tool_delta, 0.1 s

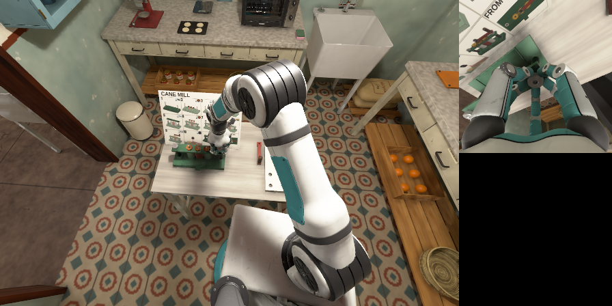R -44 820 495, 0 100 0, -5 0 -100, 25, tips 0 -20 146, 18 -6 146, 13 16 146, -12 17 146, -20 -6 146. Base. Camera 926, 0 87 50, 100 0 0

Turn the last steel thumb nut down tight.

R499500499500500549485t500510495i486505492m491489493r509488492l515504492 B500500500
